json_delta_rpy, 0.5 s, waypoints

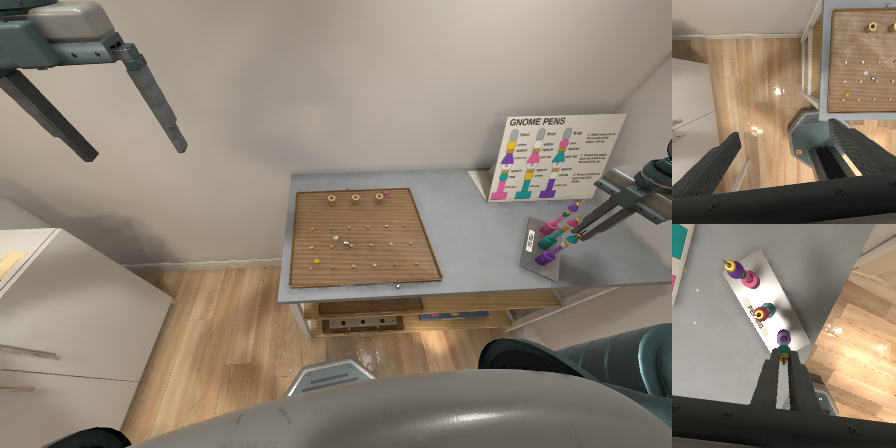R 350 -710 984, -1 0 -100, -99 -14 1, 13. L 504 249 1249, 0 0 -100, 0 -100 0, 128. Base. Camera 128 -15 1458, 61 -11 -79, -18 -98 0

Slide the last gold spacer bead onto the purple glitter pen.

{"right": {"position": {"x": -0.1, "y": -0.3, "z": -5.5}, "rotation": {"roll": 0.1, "pitch": -0.1, "yaw": 0.0}, "grip": 0.30}, "left": {"position": {"x": -0.2, "y": 0.2, "z": 0.0}, "rotation": {"roll": -0.1, "pitch": 0.0, "yaw": 0.0}}, "base": {"forward": 0.0, "left": -0.2, "turn_left": 0.0}}
